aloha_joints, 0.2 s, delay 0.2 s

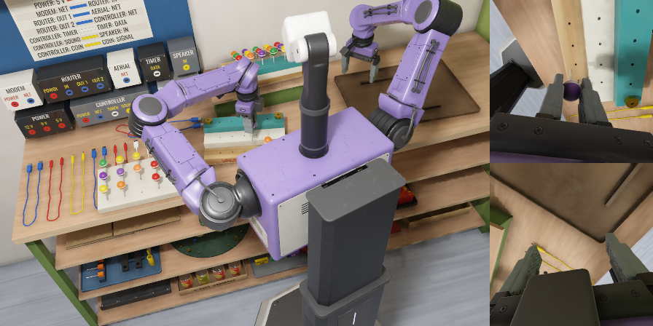R joints 170 34 -13 106 -15 -70 81, 441 -441 170, 0 0 -100, -90 -44 0, 94. L joints 115 17 74 101 85 94 92, 428 -12 151, 0 0 -100, 68 -73 0, 24. Torso joints 706. Base. Camera -591 426 1159, 64 -25 -73, -46 -89 -9
[2.012, 0.303, 1.293, 1.759, 1.475, 1.641, 1.612, 0.26, 2.960, 0.587, -0.229, 1.846, -0.267, -1.215, 1.417, 1.00, 0.706, 0.000, 0.000, 0.000]

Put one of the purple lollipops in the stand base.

[1.932, 0.256, 1.269, 1.748, 1.433, 1.556, 1.688, 0.20, 2.960, 0.588, -0.230, 1.845, -0.266, -1.217, 1.415, 1.00, 0.706, 0.000, 0.000, 0.000]
